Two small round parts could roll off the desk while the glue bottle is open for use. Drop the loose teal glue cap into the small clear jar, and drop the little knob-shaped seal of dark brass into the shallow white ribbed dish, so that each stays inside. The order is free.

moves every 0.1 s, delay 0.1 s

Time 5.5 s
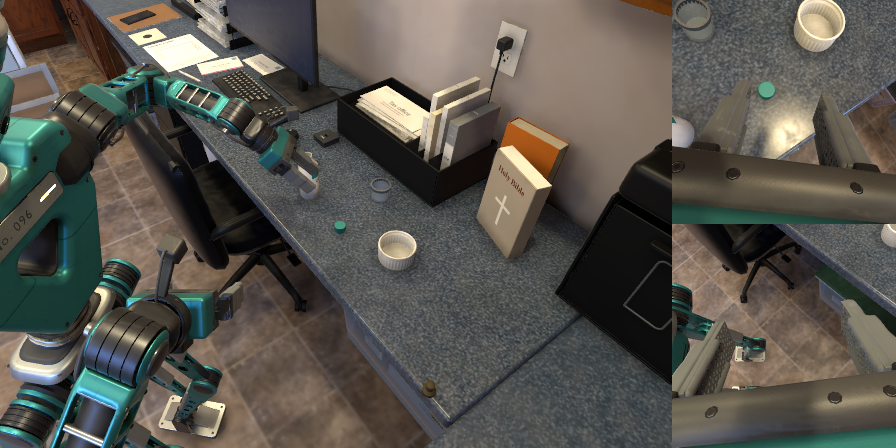C545 R451634348504565576600497497094e415647263 L487668447570571492491497400056e387631494

L510524502501496501500e521479504
L509523502501496500500e523479502
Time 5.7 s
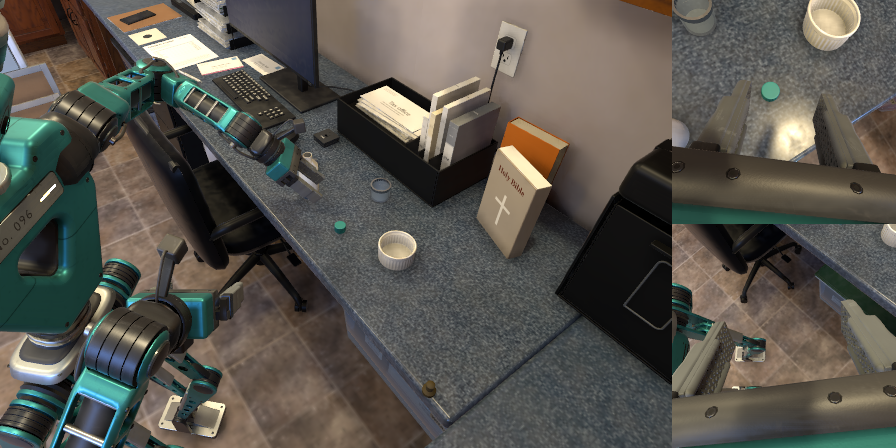C545 R451634348504565576600497497094e415647263 L489674447570572495495498400056e392628494

L510523503501496500500e518495499
L511524503501496501500e509522494
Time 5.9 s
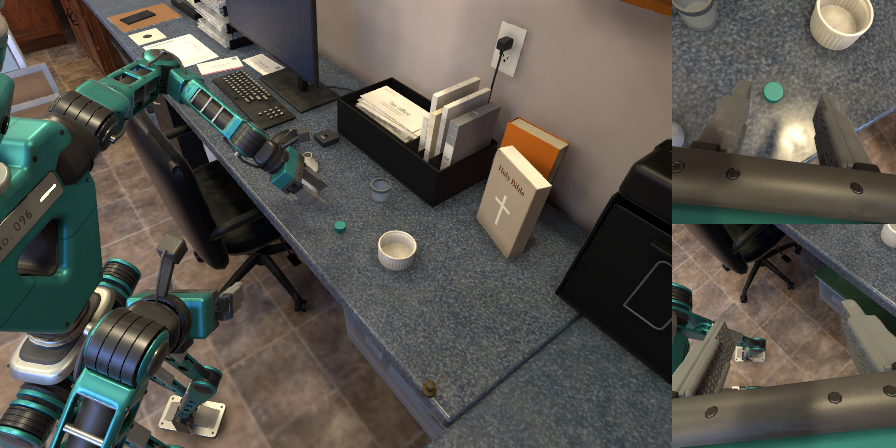C545 R451634348504565576600497497094e415647263 L491679447570572498498499400056e397623495

L511525501501497501500e503540489
L510524499e502536488
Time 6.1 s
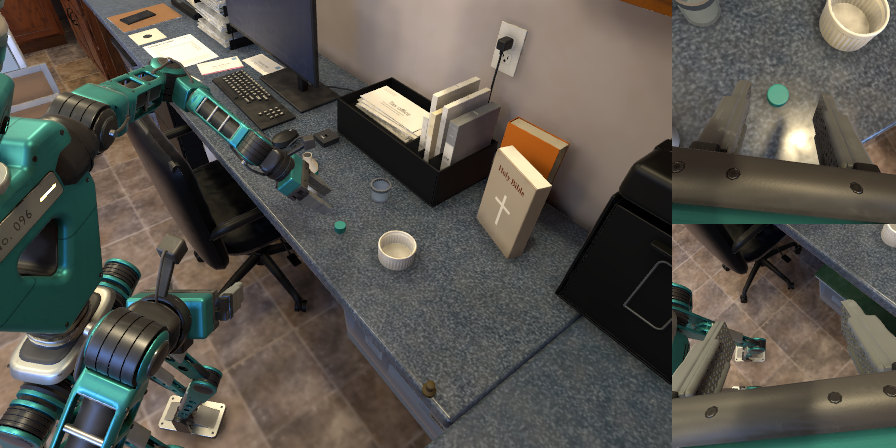C545 R451634348504565576600497497094e415647263 L494684448569572500501499400056e399628494

L509521500500499500500e502526490
L507515500e502516493
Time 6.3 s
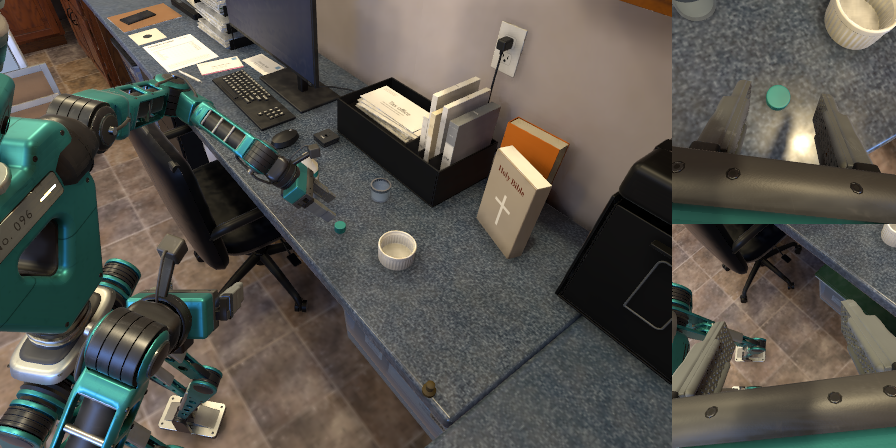C545 R451634348504565576600497497094e415647263 L496690448569572501501500400056e400636491

Le501507497
hold
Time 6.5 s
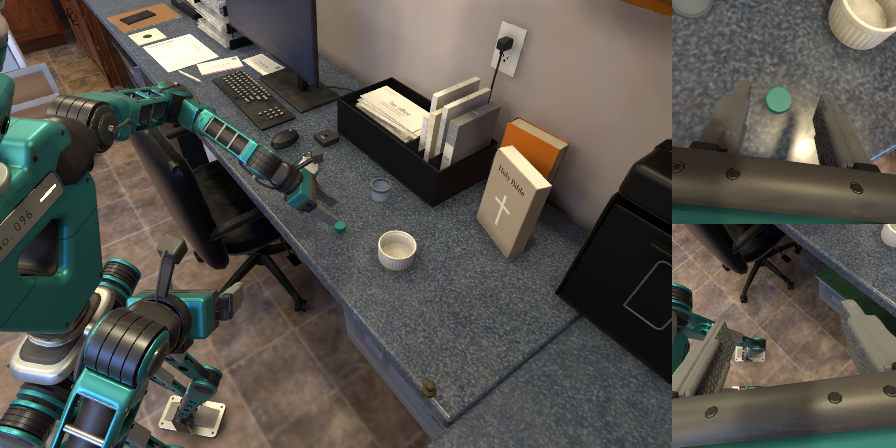C545 R451634348504565576600497497094e415647263 L497693448569572501502500400056e400640489

hold
hold
L505509501
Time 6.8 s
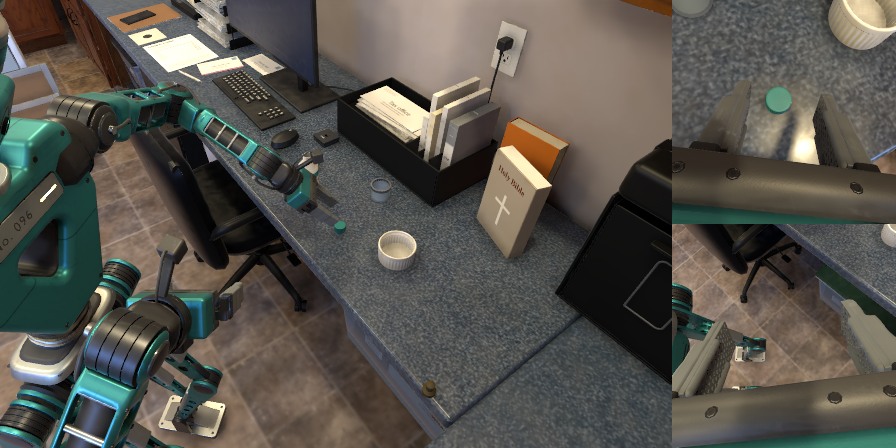C545 R451634348504565576600497497094e415647263 L497692448569572501502500400056e400640489

L509519501
L510522500
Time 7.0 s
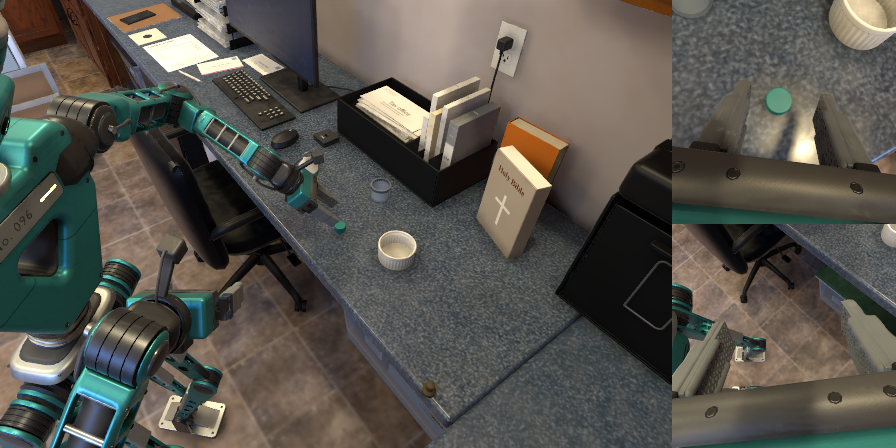C545 R451634348504565576600497497094e415647263 L498694448569572501502500400056e400642488

L510520500501500500500
L508515500
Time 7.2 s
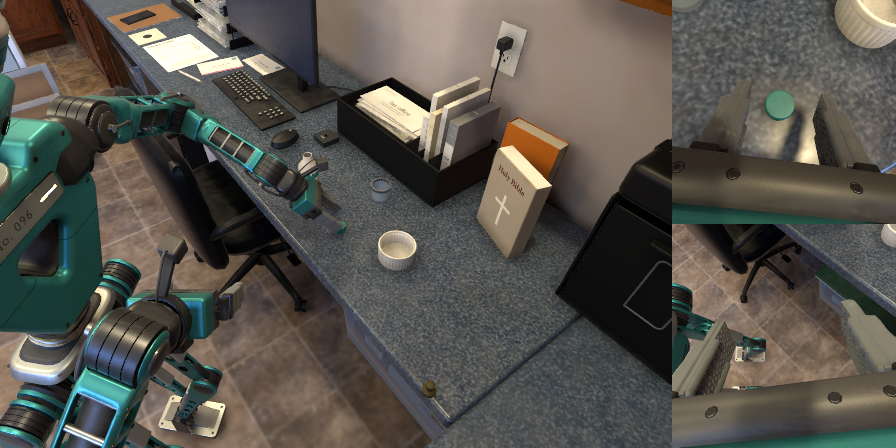C545 R451634348504565576600497497094e415647263 L501699448569572501502500400056e401646486

L505511500
L503506501
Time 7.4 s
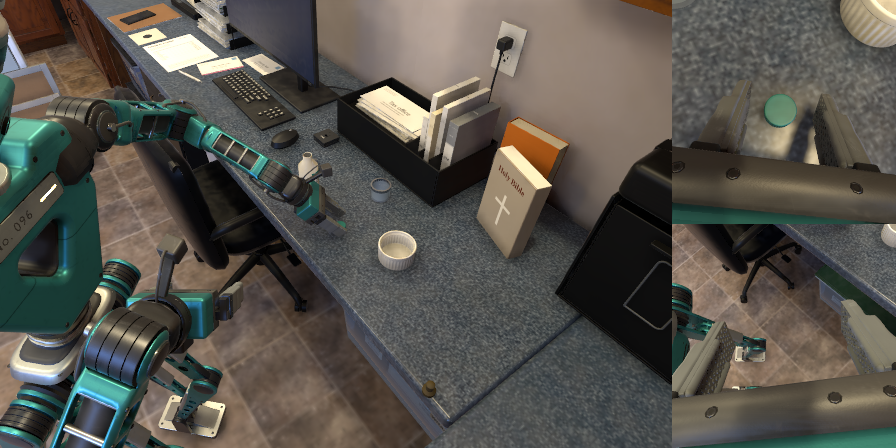C545 R451634348504565576600497497094e415647263 L503703448569572502502500400056e402649484

hold
L500500500
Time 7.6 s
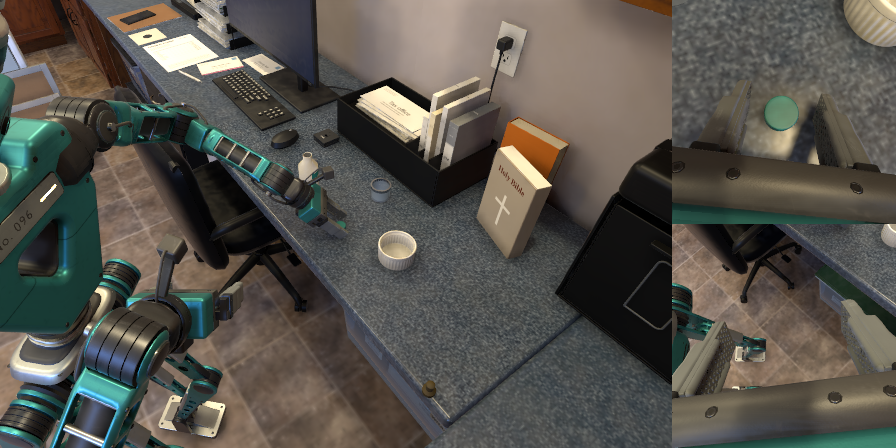C545 R451634348504565576600497497094e415647263 L503704448569572502502500400056e403651483

hold
L500500500500500500460
L500500500500500500460
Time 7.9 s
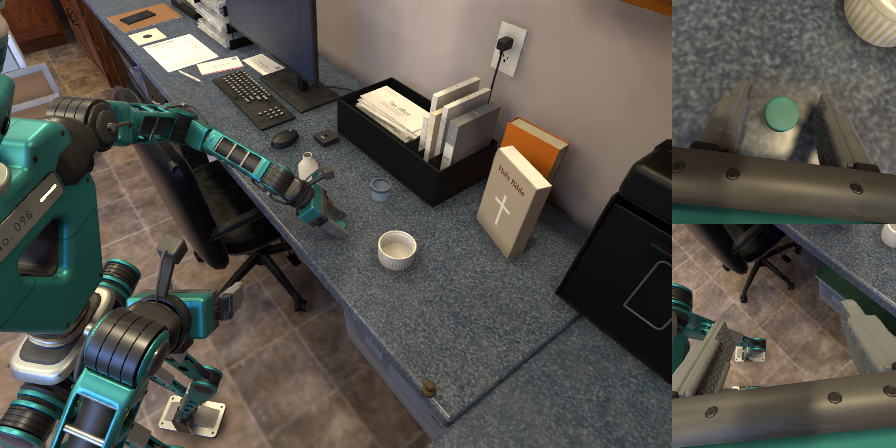C545 R451634348504565576600497498094e415647263 L503704448569572502502500400056e403651483

L500500500500500500460
L500500500500500500460
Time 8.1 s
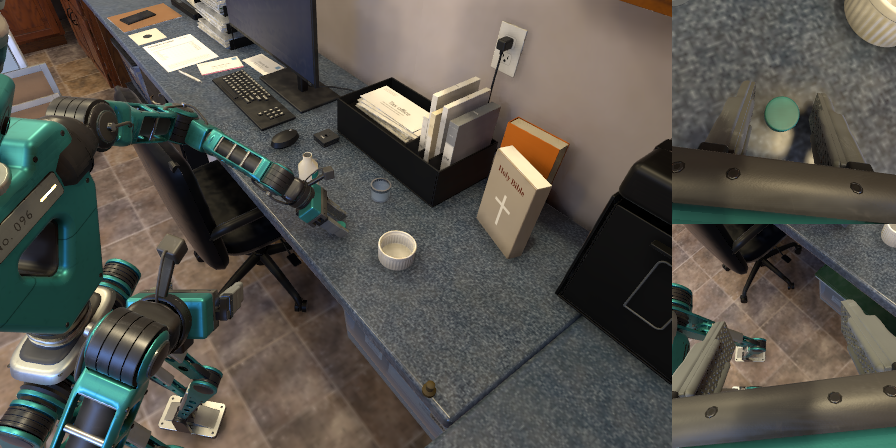C545 R451634348504565576600497497094e415647263 L503704448569572502502500400044e403651483

L500500500500500500464
hold
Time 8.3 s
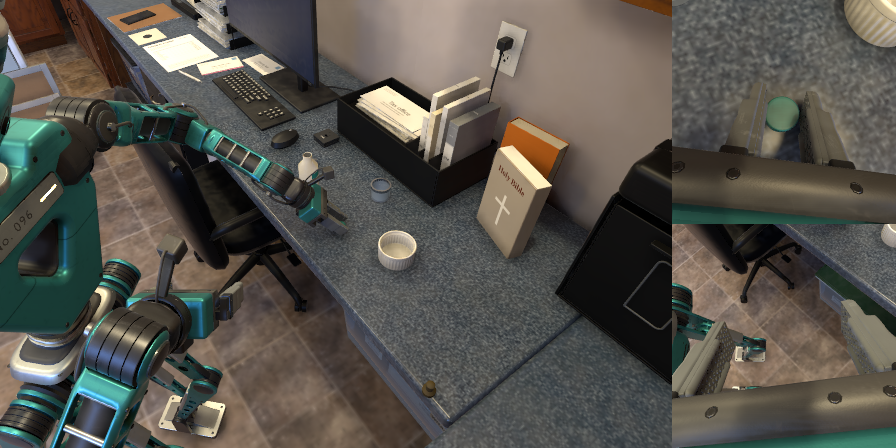C545 R451634348504565576600497497094e415647263 L503704448569572502502500400029e403651483

L500497500
L500486501
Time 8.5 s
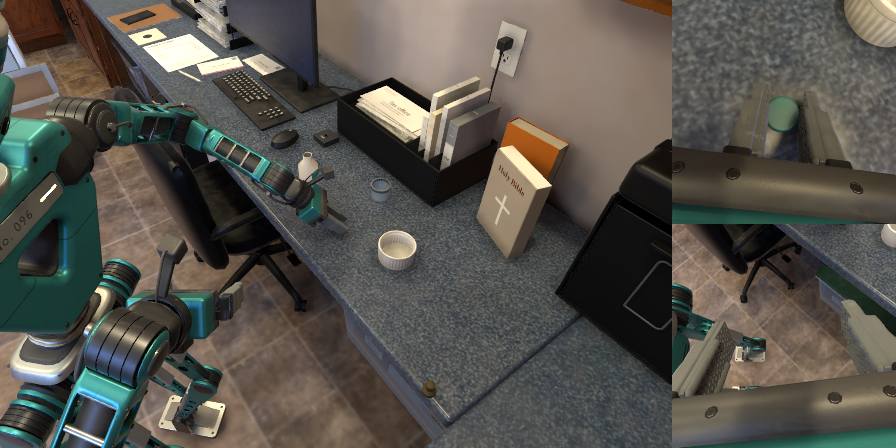C545 R451634348504565576600497497094e415647263 L503704448569572502502500400028e403651483

L501473502
L505462506500498500500
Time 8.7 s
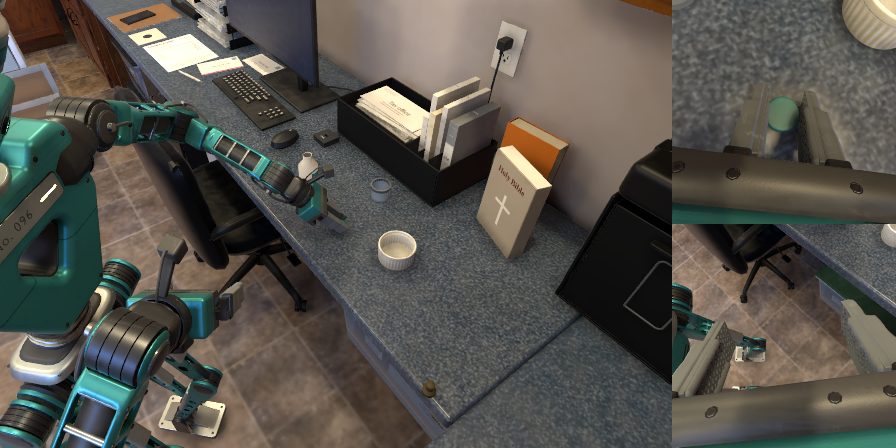C545 R451634348504565576600497497094e415647263 L503701448569572502502500400028e403649484

L510455511500497500500
L516457519500496499500e511477508
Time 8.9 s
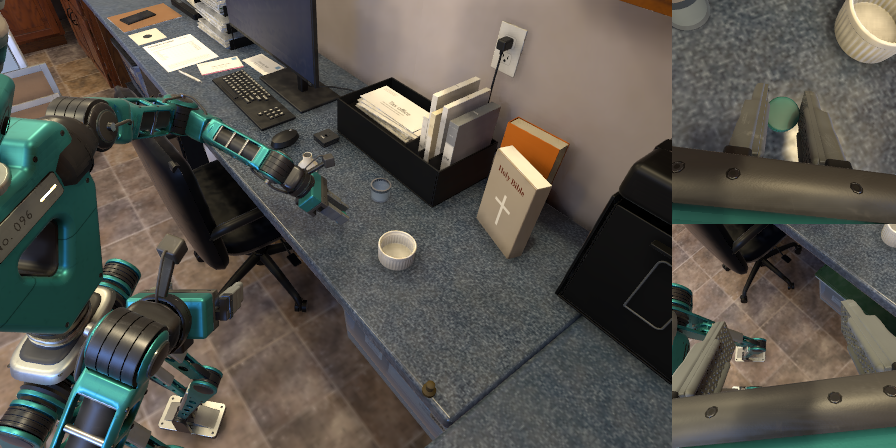C545 R451634348504565576600497498094e415647263 L504693449570572503503501400028e404645486

L523465527500495499500
L529477534500495499500
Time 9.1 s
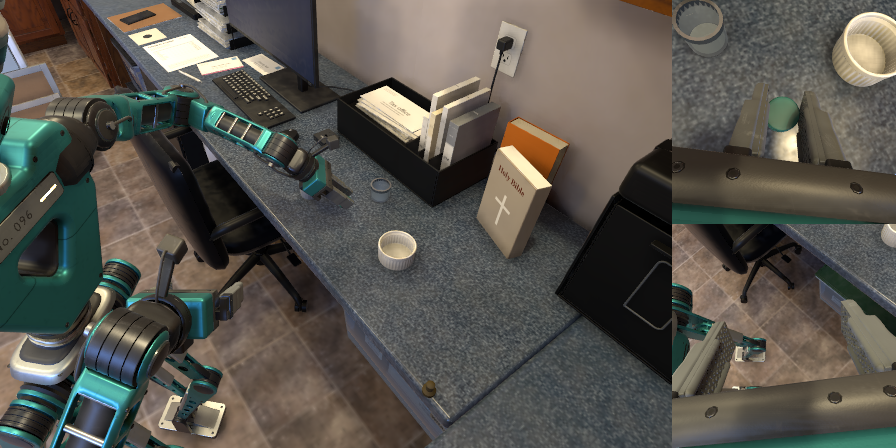C545 R451634348504565576600497498094e415647263 L508683453570572505506501400028e406640488

L532490538500495498500
L533502539500495498500
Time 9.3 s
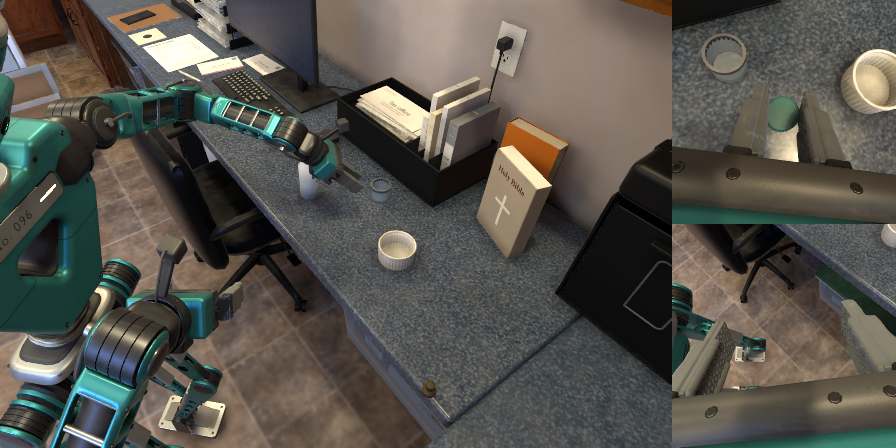C545 R451634348504565576600497497094e415647263 L514678461570571507510500401028e409638488

L531511536500495498500
L525520529
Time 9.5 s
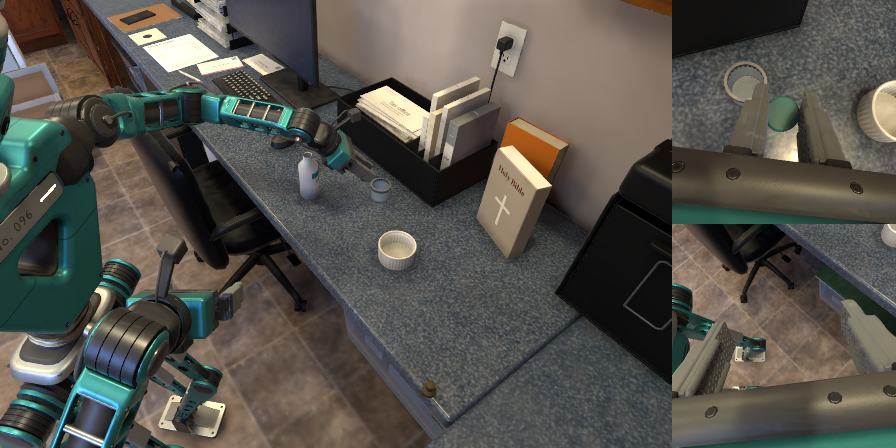C545 R451634348504565576600497497094e415647263 L522678469570570510514500401028e413640486

L517526521501497499500
L510527513
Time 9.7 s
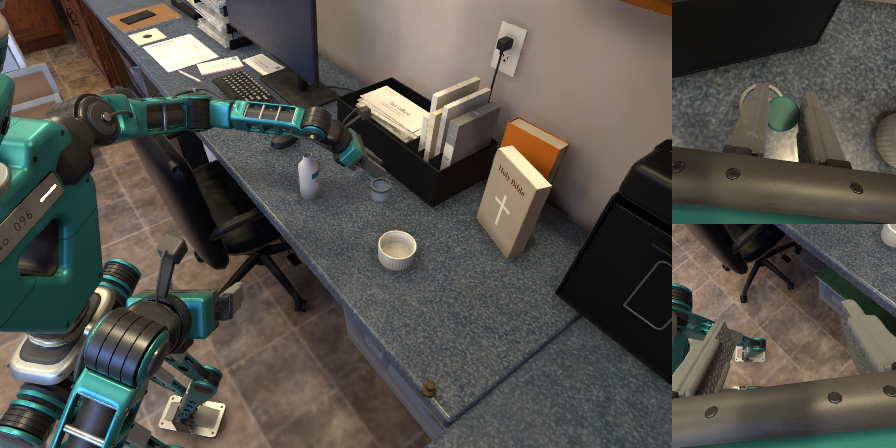C545 R451634348504565576600497497094e415647263 L527682476571570511516500401028e416643483

L505526506
L502520503
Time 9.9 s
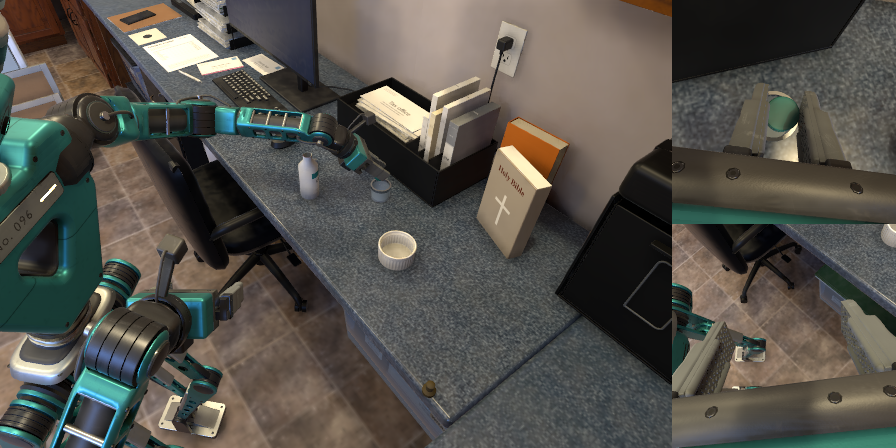C545 R451634348504565576600497497094e415647263 L530688479571569513518500402028e418646480

L501515501
L500508500
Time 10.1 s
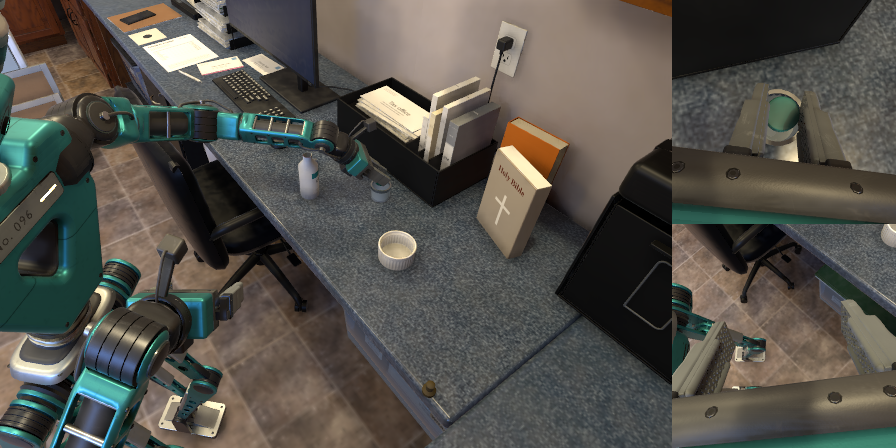C545 R451634348504565576600497497094e415647263 L531692480571569513518500402028e419648479

hold
hold
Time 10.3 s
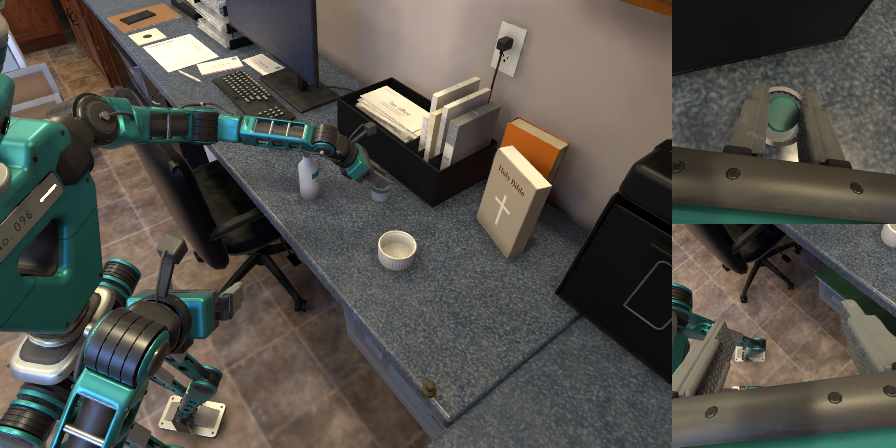C545 R451634348504565576600497497094e415647263 L531694480571569513518500402028e419648478

hold
L500501500500500500522
hold
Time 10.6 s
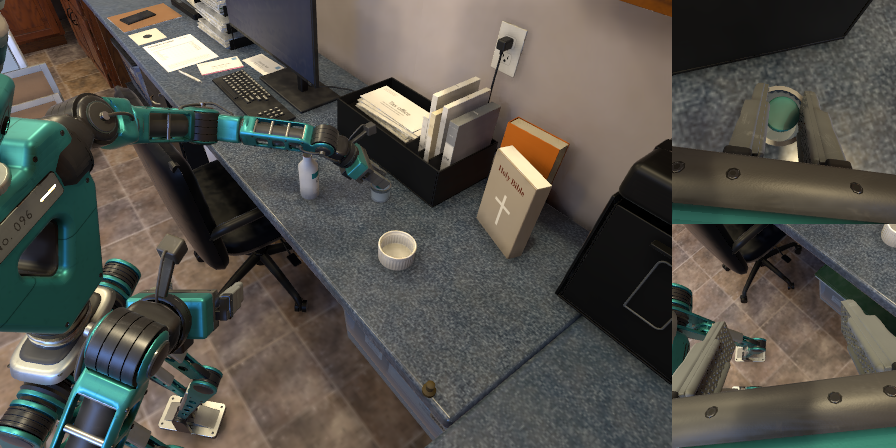C545 R451634348504565576600497497094e415647263 L531694480571569513518500402028e419648478

L500500500
hold
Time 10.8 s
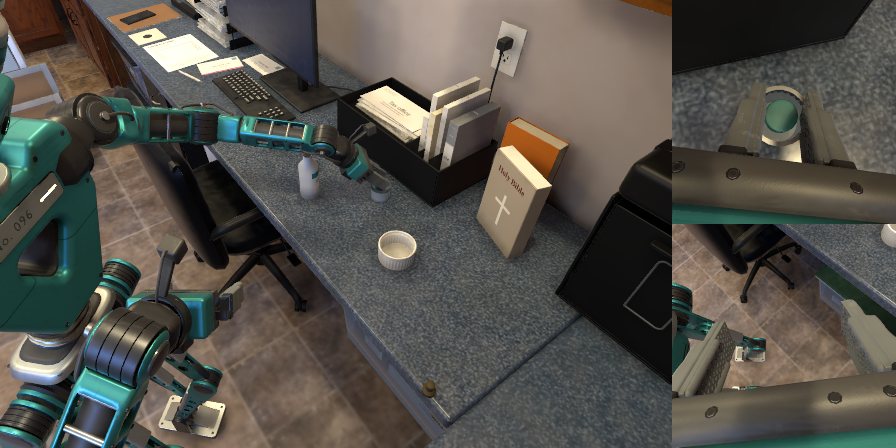C545 R451634348504565576600497497094e415647263 L531694480571569513518500402036e419649478

hold
hold
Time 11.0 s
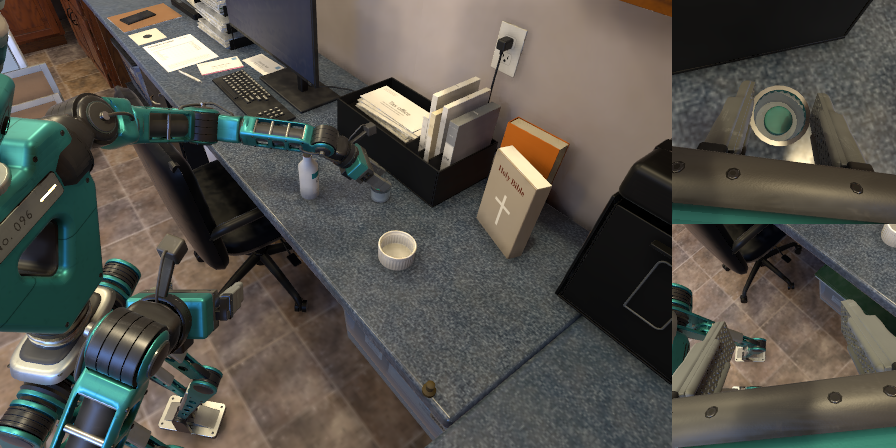C545 R451634348504565576600497497094e415647263 L531694480571569513518500402050e419649478

L500500500
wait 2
L501490492
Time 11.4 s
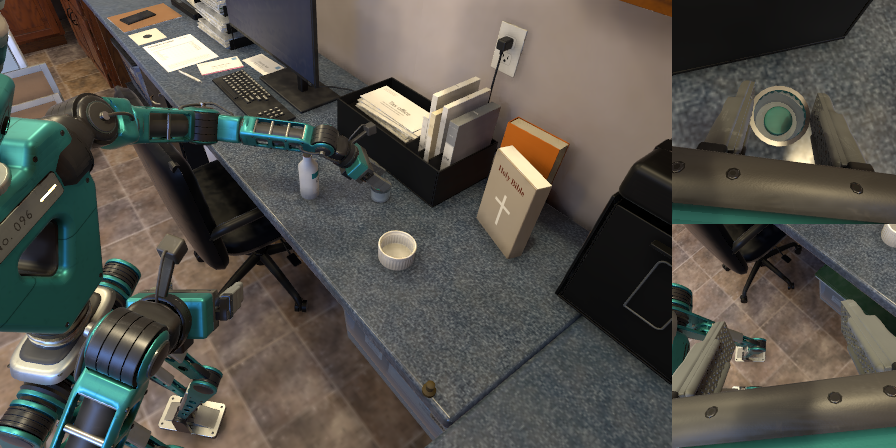C545 R451634348504565576600497498094e415647263 L531694480571569513518500402050e419649478

L501481482
L502480469
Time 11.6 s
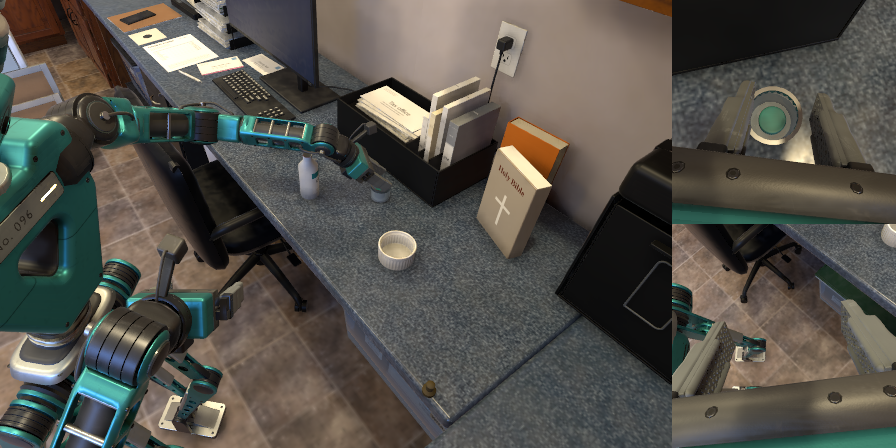C545 R451634348504565576600497498094e415647263 L531691478571569513518500402050e419648478

L503485457500501500500
L504490450500504500500
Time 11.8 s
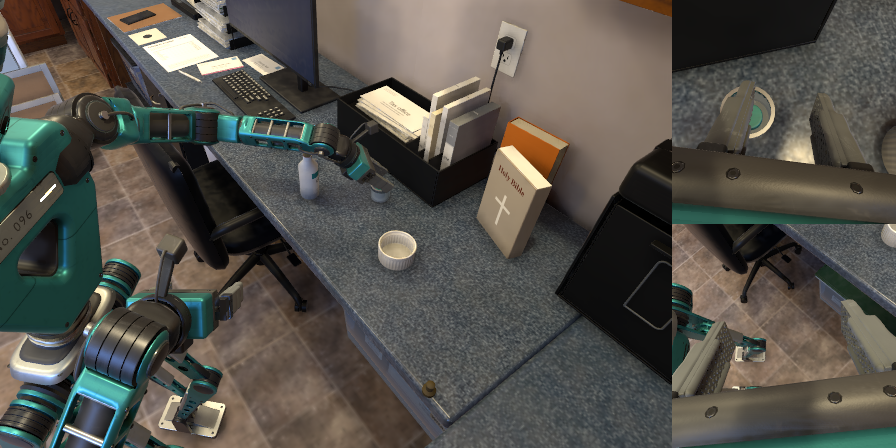C545 R451634348504565576600497498094e415647263 L531687470571569513518500402050e420648478

L504492448500507500500
L503494447500509501500
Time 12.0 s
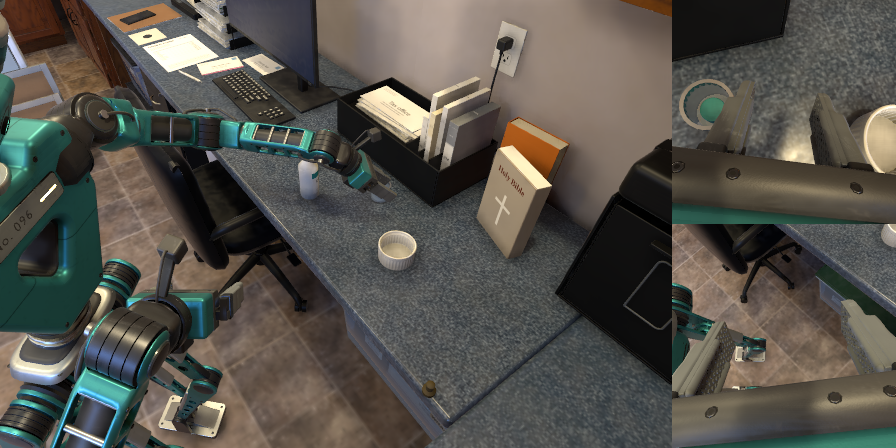C545 R451634348504565576600497498094e415647263 L532685458571569511514501401050e422650475

L503496447500510501500
L503497447500511500500
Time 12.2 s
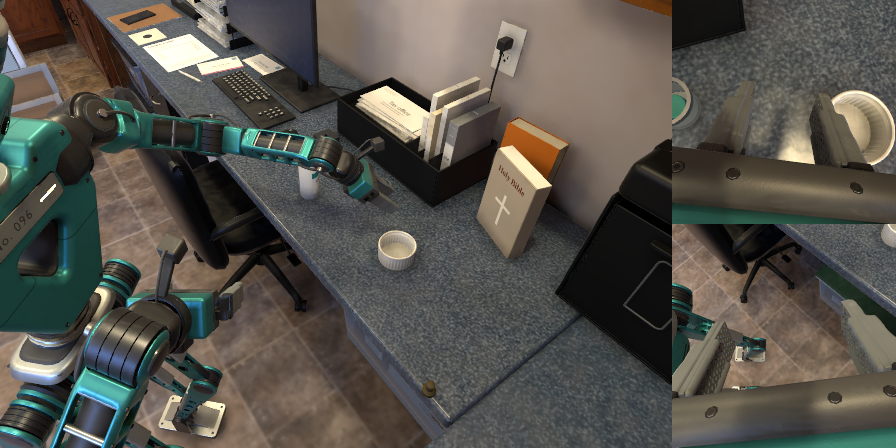C545 R451634348504565576600497498094e415647263 L533684446572570505507501400050e424652472

L503498446499512500500
L503499446499513500500
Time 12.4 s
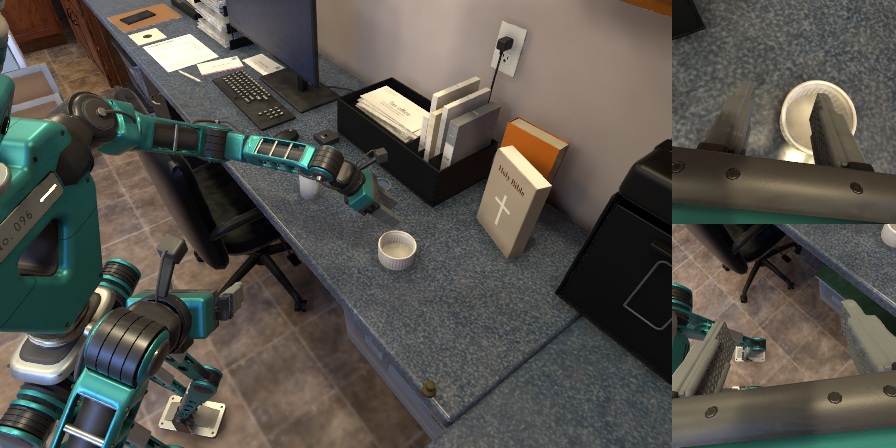C545 R451634348504565576600497498094e415647263 L533683434572570499498501400050e427654468

L503499446500513500500
L503499446500513500500
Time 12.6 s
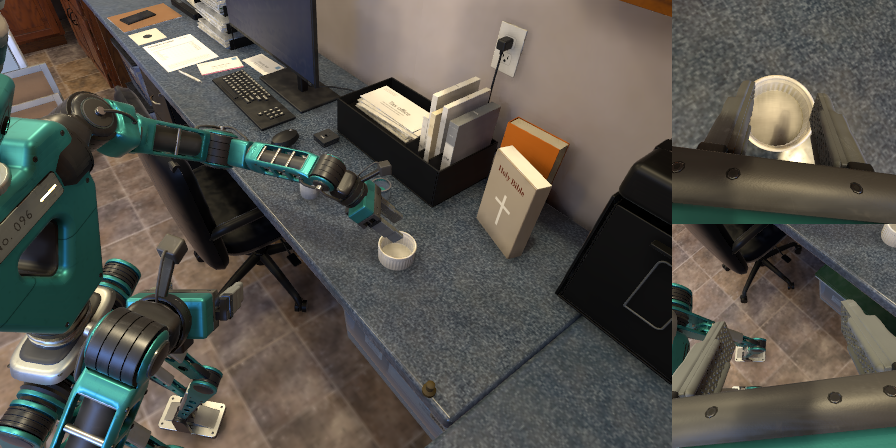C545 R451634348504565576600497497094e415647263 L534683422571570492488500401050e430655464

L503500446500513501500
L503500446500513501500
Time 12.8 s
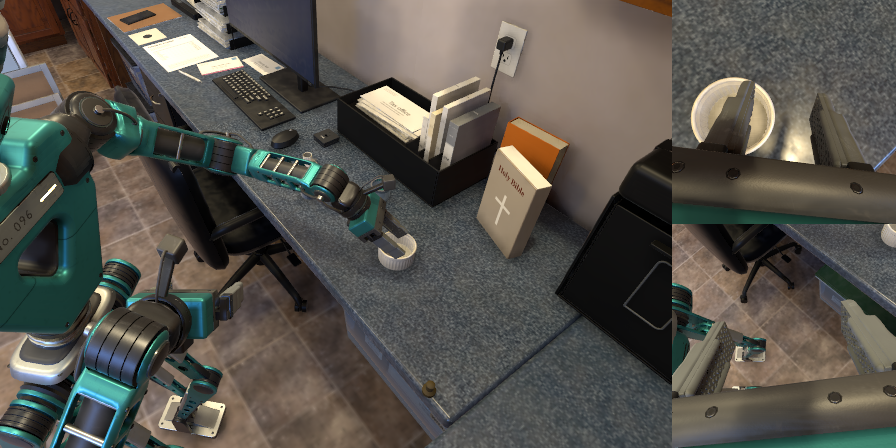C545 R451634348504565576600497497094e415647263 L534683410570570485478500402050e434656459

L503501446500513500500
L502501446500513500500
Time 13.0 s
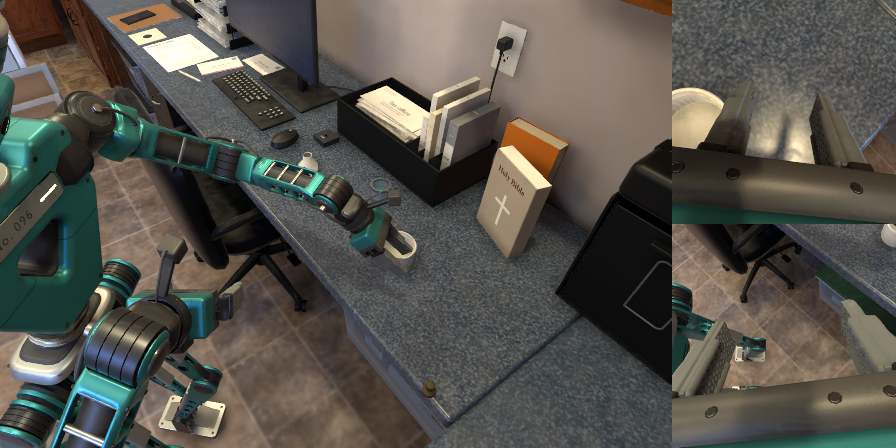C545 R451634348504565576600497497094e415647263 L535683398568570478469500405050e438656453

L502501447500513500500
L503502447499512500500
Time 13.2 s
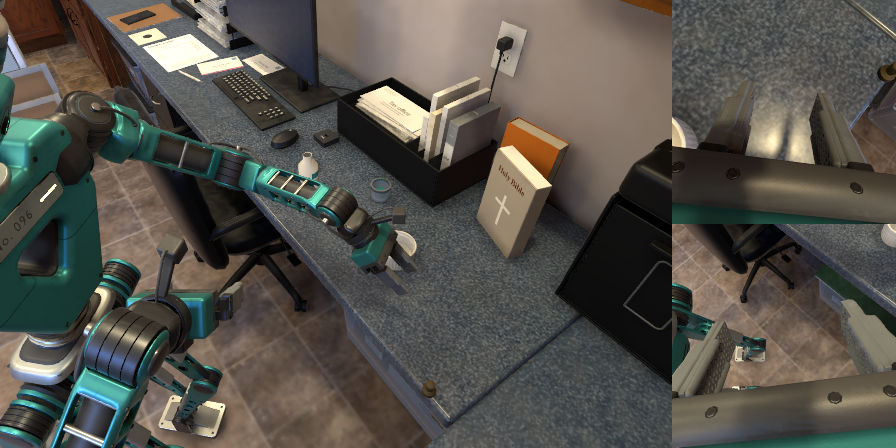C545 R451634348504565576600497497094e415647263 L536683386565570471459501409050e441656447

L503503447499511500500
L503504447500511501500
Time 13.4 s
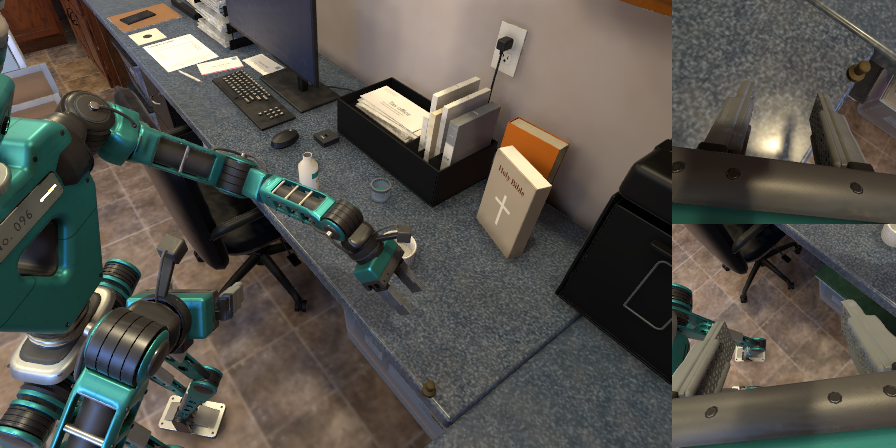C545 R451634348504565576600497497094e415647263 L536684374562570465451500413050e444656440

L504505449500510500500
L505506453500508500500
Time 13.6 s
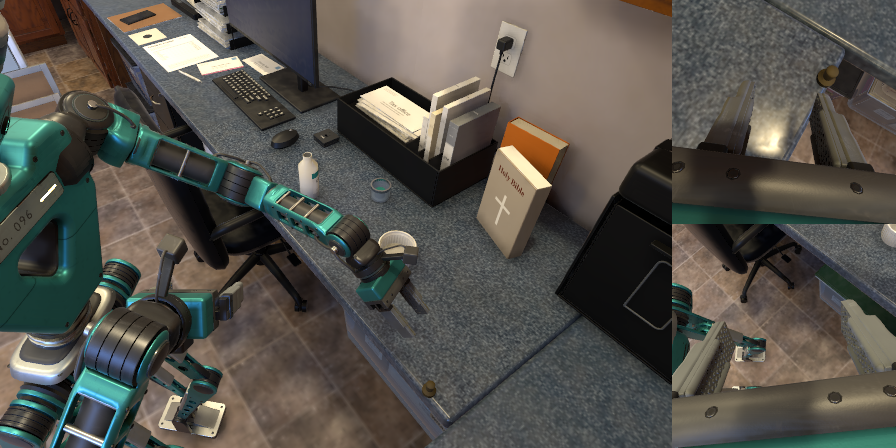C545 R451634348504565576600497497094e415647263 L537685362558571460444500417050e447654432

L505508460500506500500
L505509471500504500500
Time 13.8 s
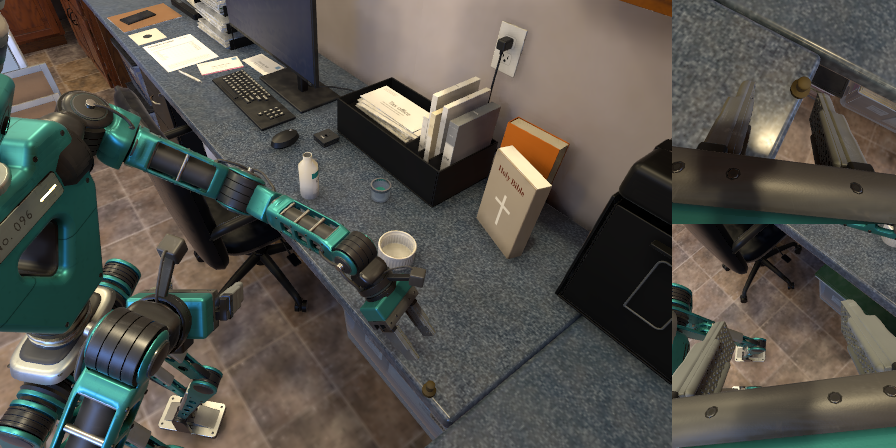C545 R451634348504565576600497497094e415647263 L538687352556571457439500421050e450652424

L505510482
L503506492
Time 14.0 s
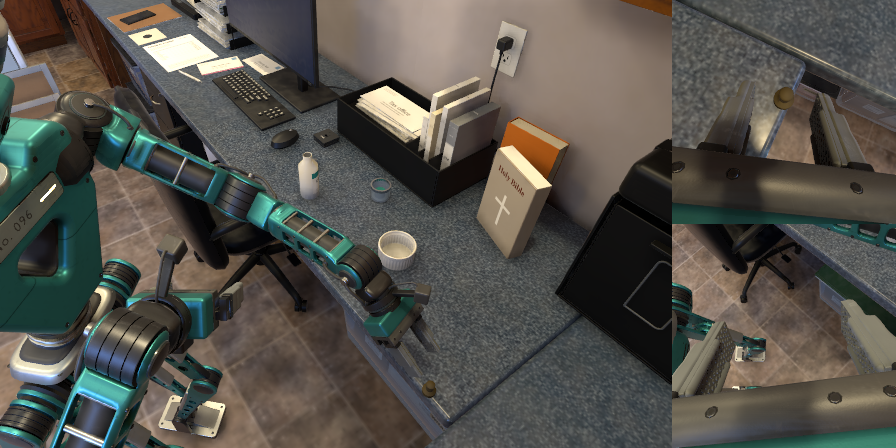C545 R451634348504565576600497497094e415647263 L539689346555571456437500422050e451650417

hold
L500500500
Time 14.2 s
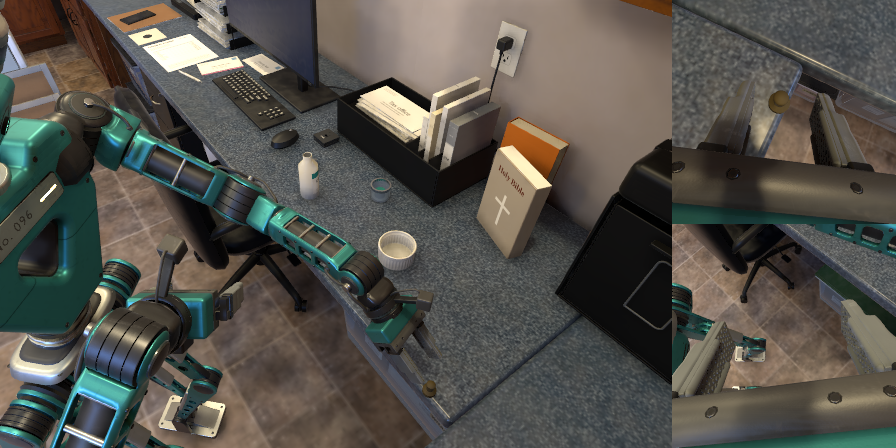C545 R451634348504565576600497497094e415647263 L540690345555571456437500422050e451650414

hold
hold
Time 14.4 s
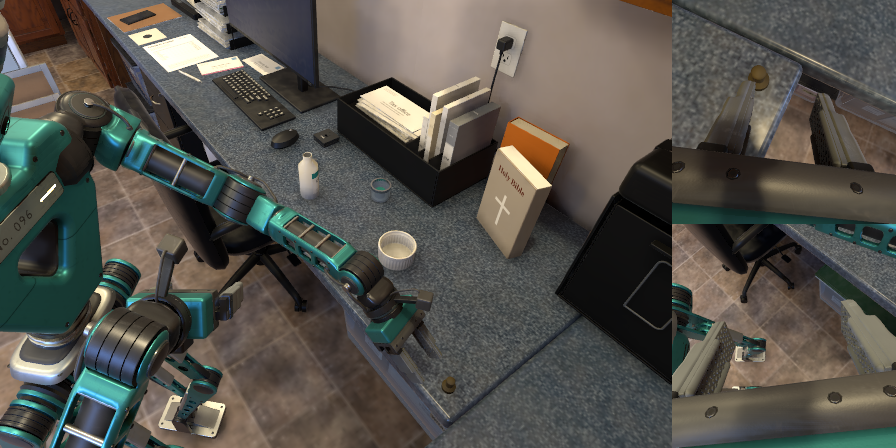C545 R451634348504565576600497497094e415647263 L540690345555571456437500422050e451650414

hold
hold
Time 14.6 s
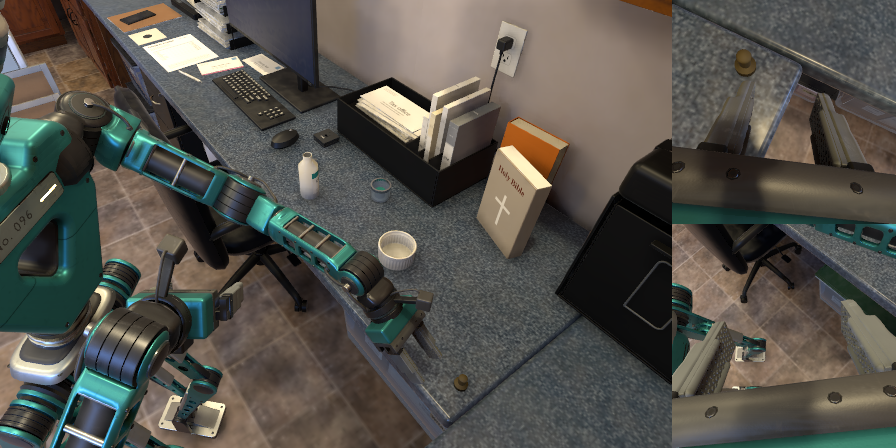C545 R451634348504565576600497497094e415647263 L540690345555571456437500422050e451650414

L507505502
L515509503500499500500
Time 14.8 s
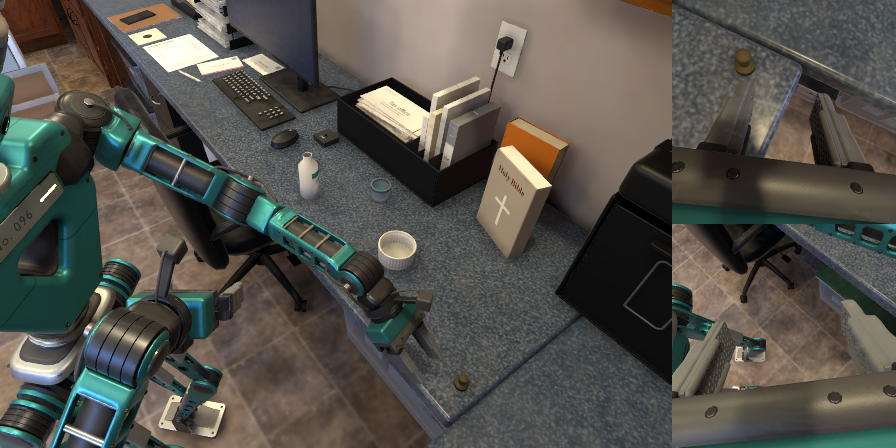C545 R451634348504565576600497497094e415647263 L540690345555571456437500422050e451650414

L518510502499498500500
L518510502499498500500
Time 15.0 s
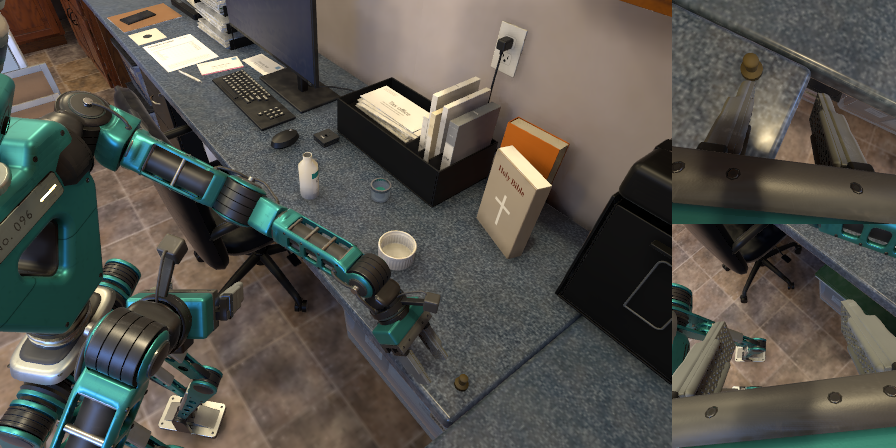C545 R451634348504565576600497497094e415647263 L544693345555571456438500421050e452648411

L517510502500498500500
L512507501
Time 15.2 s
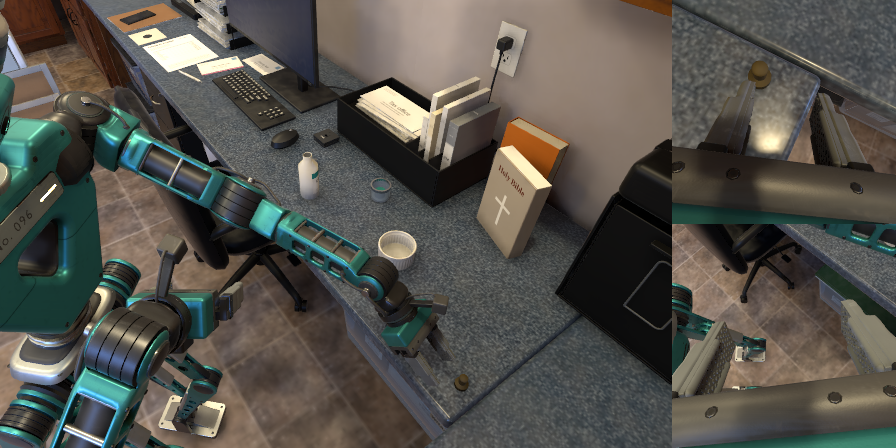C545 R451634348504565576600497497094e415647263 L548695346556571457439499421050e453644406

hold
hold
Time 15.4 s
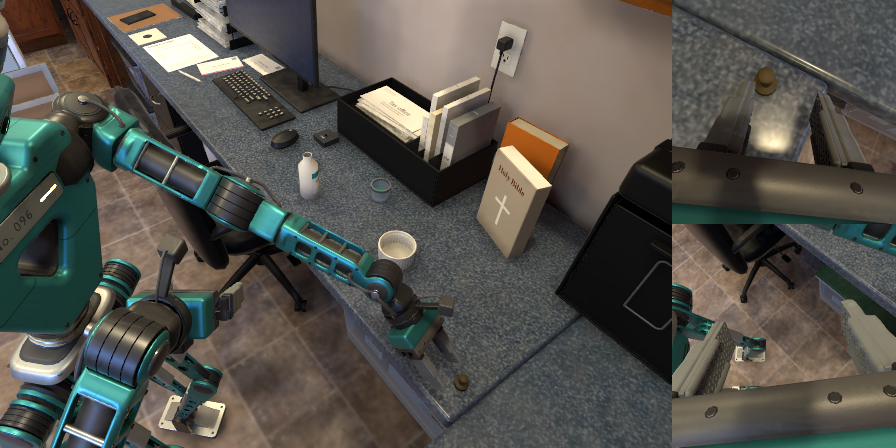C545 R451634348504565576600497497094e415647263 L550696346556571457440499420050e454637398

hold
R500501500
